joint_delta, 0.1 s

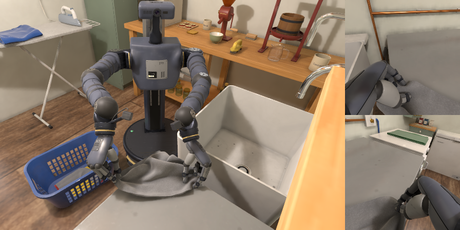R joints 98 17 -86 38 66 -59 72, 830 -192 907, 31 36 -88, 80 -60 4, 0, tips 17 35 125, 17 51 126, 6 45 63, -10 43 56, -22 41 51. L joints 93 -3 -83 26 48 -60 100, 842 51 865, 46 -36 -81, -64 -77 -2, 10, tips 17 -28 125, 15 -62 126, 6 -44 74, -10 -40 66, -21 -39 59. Torso joints 463. Camera 1228 -96 1470, -77 14 -62, 15 99 4

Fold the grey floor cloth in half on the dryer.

R500498500497501501498500t501525490i505476489m500500500r500500500l500500500 L499498499496500502498492t498494500i500507500m500500500r500501500l501500500
